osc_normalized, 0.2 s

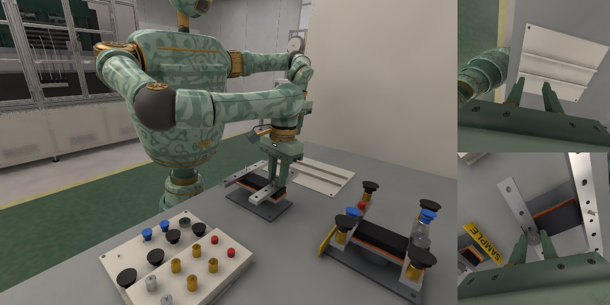R 489 -29 98, 0 1 -100, -98 21 0, 27. L 366 271 151, 0 0 -100, 100 1 0, 37. Base. Camera 754 -508 393, -63 67 -38, 72 69 2

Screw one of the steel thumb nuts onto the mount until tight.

[0.000, 0.000, 0.000, 0.000, 0.000, 0.000, 0.29, 0.000, 0.000, 0.000, 0.000, 0.000, 0.000, 0.33, 0.000, 0.000, 0.000]
